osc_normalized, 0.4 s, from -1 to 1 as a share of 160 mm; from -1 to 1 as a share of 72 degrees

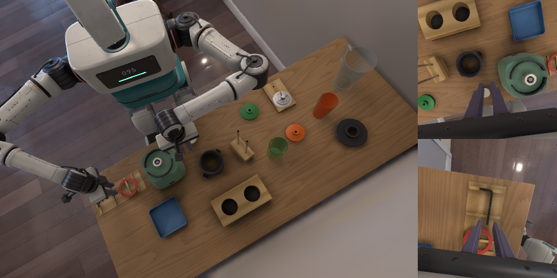R 432 -276 38, -1 0 -100, -98 -20 1, 28. L 410 90 173, 0 0 -100, 8 -100 0, 18. Base. Camera 712 188 1067, -33 -1 -95, 30 95 -11

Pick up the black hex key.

[0.001, 0.000, -0.094, 0.000, 0.000, 0.000, 0.56, 0.000, 0.000, 0.000, 0.000, 0.000, 0.000, 0.72, 0.000, 0.000, 0.000]
